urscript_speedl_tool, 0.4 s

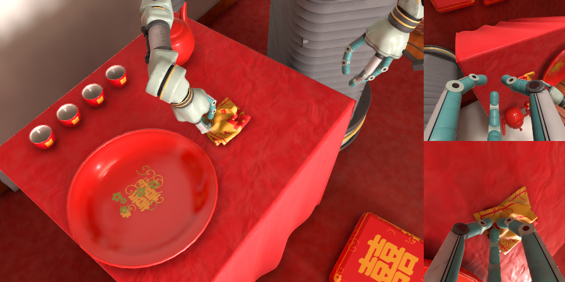R -76 805 602, 27 93 25, 93 -18 -33, 11, tips 0 -14 147, 12 7 147, -12 7 147. L 289 688 624, -42 90 -11, -31 -25 -92, 30, tips 0 23 147, 20 -12 146, -20 -12 147. Camera 831, -6 83 55, 100 7 0

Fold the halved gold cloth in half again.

speedl(in_tool([-0.001, -0.001, 0.004, 0.00, 0.00, 0.00]), a=5) # right
rq_move(234) # right
set_thumb([0.000, 0.000, 0.000]) # right
set_index([0.000, 0.000, 0.000]) # right
set_middle([0.000, 0.000, 0.000]) # right
speedl(in_tool([0.000, 0.000, 0.000, 0.00, 0.00, 0.00]), a=5) # left
rq_move(201) # left
set_thumb([0.000, 0.000, 0.000]) # left
set_index([0.000, 0.000, 0.000]) # left
set_middle([0.000, 0.000, 0.000]) # left
